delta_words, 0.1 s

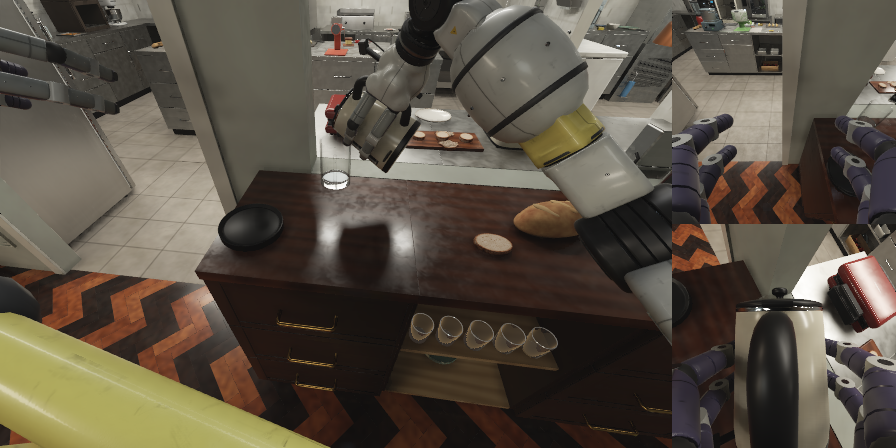R 101 310 733, -22 85 47, 56 -29 78, 120, tips 29 -77 235, 29 68 234, -29 74 235, -29 -83 235. L -533 156 556, 12 54 83, 99 0 -14, 170, tips 29 98 234, 29 -97 235, -29 -97 235, -29 98 234. Camera 1439, 0 68 74, 100 0 0

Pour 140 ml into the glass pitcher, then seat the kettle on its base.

R left 1 up 4 near 1 tipnear 1 tipright 1 close 14t500526498i500461494m500460495r500543497 L right 0 open 1i500500501m500500500r500500500
